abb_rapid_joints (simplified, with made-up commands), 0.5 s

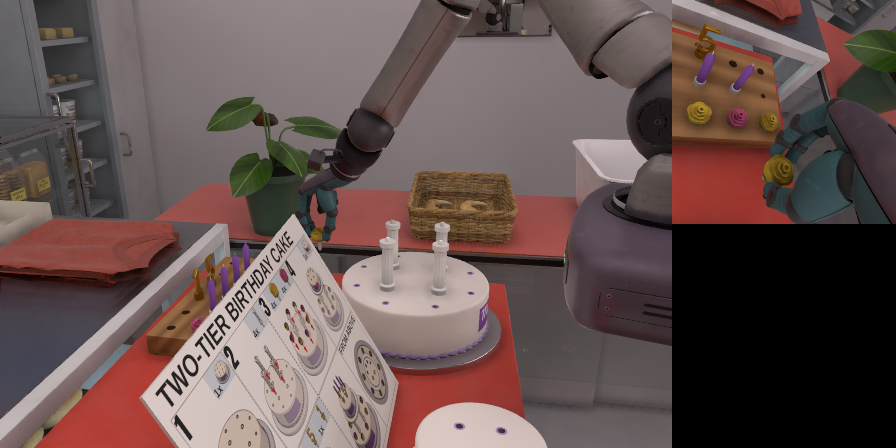R joints 30 52 12 95 48 -5 -58, 614 -184 139, 0 0 -100, 96 -28 0, 23, tips 15 28 124, 24 65 126, 6 67 125, -10 41 57, -22 41 52. Torso joints 866. Base. Camera 107 727 539, 43 -83 -35, -89 -45 -2
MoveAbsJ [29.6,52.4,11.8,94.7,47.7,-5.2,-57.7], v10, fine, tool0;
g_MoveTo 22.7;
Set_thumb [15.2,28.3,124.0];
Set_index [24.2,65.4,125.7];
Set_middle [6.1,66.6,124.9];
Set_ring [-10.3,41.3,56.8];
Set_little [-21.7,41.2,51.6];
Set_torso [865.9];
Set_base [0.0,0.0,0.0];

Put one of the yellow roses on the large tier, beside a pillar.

MoveAbsJ [48.7,49.1,29.0,113.9,32.8,-18.6,-54.1], v200, fine, tool0;
g_MoveTo 8.2;
Set_thumb [16.2,42.3,121.0];
Set_index [23.1,57.4,122.9];
Set_middle [5.6,60.8,122.7];
Set_ring [-10.5,41.5,56.6];
Set_little [-21.7,42.1,50.7];
Set_base [0.0,0.1,0.0];
